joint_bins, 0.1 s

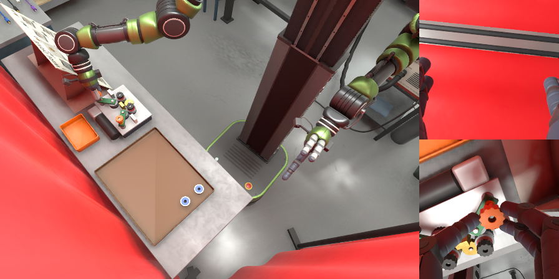R joints 40 29 55 33 -95 72, 522 -529 970, -3 -8 -100, -38 -92 8, 22, tips 0 -19 145, 12 21 146, -12 18 147. L joints -7 -55 140 -11 -32 13, 359 214 1215, 100 0 7, 7 0 -100, 126, tips 0 75 145, 12 -74 147, -12 -74 147. Torso joints 839. Base. Camera 720 166 1857, -36 -24 -90, -66 74 7

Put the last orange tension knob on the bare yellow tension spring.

126 135 116 114 115 91 56 128 128 128 128 128 128 128 128 128 128 128 128 128 128 127 255 128 128 128 128 128 128 128 128 128 128 128 128 128
